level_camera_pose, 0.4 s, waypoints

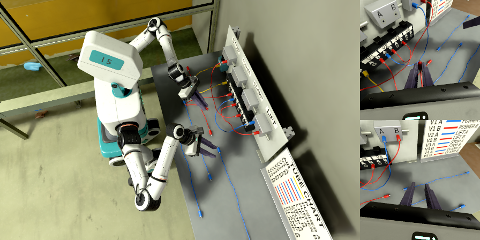R 120 1078 360, 66 74 -11, -16 1 -99, 33. L 93 1110 624, 57 74 -36, -47 -7 -88, 13. Base. Camera 2109, -3 90 44, 100 3 0
R530769340566574489484501401033 L523777406557574464453493412013 B500500500

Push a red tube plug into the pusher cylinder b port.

R525783334555574462443500418033 L540759424566574486492488401000
